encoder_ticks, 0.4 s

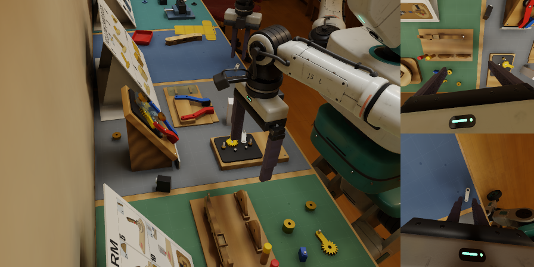R joints 72 134 -70 116 -76 90 -66, 147 -574 61, 0 1 -100, -77 64 0, 30. L joints 121 17 -98 86 119 -93 68, 438 39 167, 0 0 -100, 0 -100 0, 128. Torso joints 204. Base. Camera 780 531 700, -31 -71 -64, -93 37 5
2871,3567,1247,3371,1186,3076,1301,30,3421,2238,935,3028,3403,985,2825,128,204,0,0,2048

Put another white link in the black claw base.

2874,3570,1198,3382,1159,3033,1300,30,3421,2237,935,3027,3404,984,2825,128,203,0,0,2048
